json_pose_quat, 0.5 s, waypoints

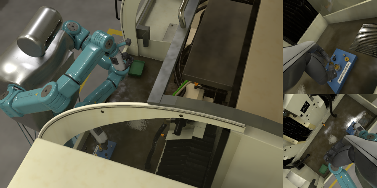R 457 120 471, 13 86 -50, 17 -52 -84, 0, tips 15 48 122, 23 49 125, 8 49 124. L 403 -121 57, 0 0 -100, -95 31 0, 2, tips 18 -33 106, 18 -58 108, 7 -44 65. Base. Camera 964 -867 1666, -25 55 -79, 91 42 0
{"right": {"position": [0.457, 0.120, 0.471], "rotation": [0.489, -0.865, -0.043, -0.099], "gripper": 0.000, "thumb": [0.015, 0.048, 0.122], "index": [0.023, 0.049, 0.125], "middle": [0.008, 0.049, 0.124]}, "left": {"position": [0.403, -0.121, 0.057], "rotation": [0.001, -0.586, 0.810, 0.001], "gripper": 0.002, "thumb": [0.018, -0.033, 0.106], "index": [0.018, -0.058, 0.108], "middle": [0.007, -0.044, 0.065]}, "base": [0.000, 0.000, 0.000]}

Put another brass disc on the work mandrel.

{"right": {"thumb": [0.019, 0.074, 0.106], "index": [0.019, 0.028, 0.113], "middle": [0.005, 0.039, 0.119]}, "left": {"position": [0.403, -0.121, 0.041], "gripper": 0.000, "thumb": [0.018, -0.036, 0.105], "index": [0.018, -0.055, 0.106]}}
